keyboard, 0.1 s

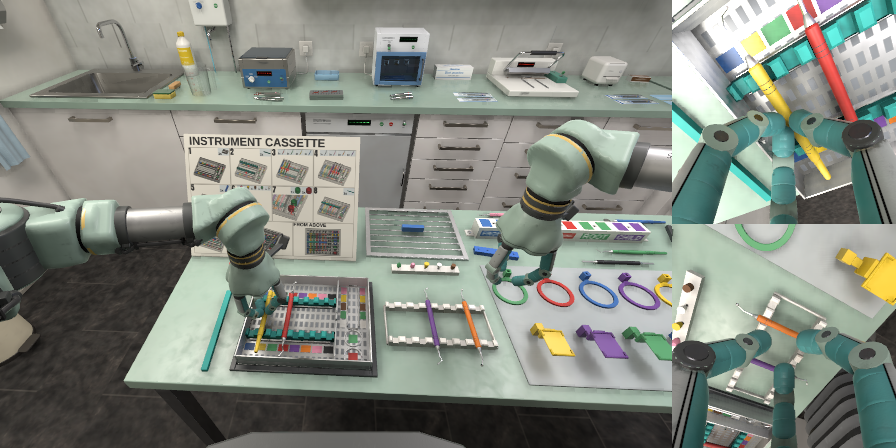R 311 435 370, 0 100 0, -8 0 -100, 24, tips 0 -20 146, 17 10 147, -17 10 147. L -151 534 364, 0 100 -1, 100 0 -4, 2, tips 0 13 146, 7 -4 147, -5 -4 147. Base. Head 0 40. Camera 572, 0 65 76, 100 0 0

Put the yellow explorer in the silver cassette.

L> f2 k1 x2
